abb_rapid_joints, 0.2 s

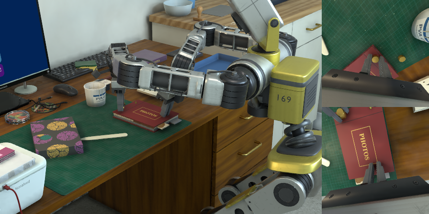R joints 94 -1 -94 104 -106 93 -66, 362 75 41, 34 -5 -94, -15 -99 0, 9. L joints 97 23 -101 74 99 -84 79, 528 110 42, 0 0 -100, 47 -88 0, 21. Torso joints 230. Base. Camera -524 1561 843, 47 -78 -41, -86 -52 -1
T_ROB_R: MoveAbsJ [94.0,-1.2,-94.3,104.3,-105.8,93.0,-65.8], vmax, fine, tool0;
T_ROB_R: g_MoveTo 9.2;
T_ROB_L: MoveAbsJ [97.5,22.6,-100.8,74.0,98.9,-84.4,78.6], vmax, fine, tool0;
T_ROB_L: g_MoveTo 20.8;
Set_torso [229.7];
Set_base [0.0,0.0,0.0];

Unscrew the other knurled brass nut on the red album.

T_ROB_R: MoveAbsJ [93.4,-1.2,-94.9,104.2,-106.2,92.7,-65.8], vmax, fine, tool0;
T_ROB_R: g_MoveTo 9.6;
T_ROB_L: MoveAbsJ [97.4,22.6,-101.2,74.0,99.0,-83.9,106.5], vmax, fine, tool0;
T_ROB_L: g_MoveTo 0.0;
Set_torso [232.1];
Set_base [-0.1,0.0,0.0];
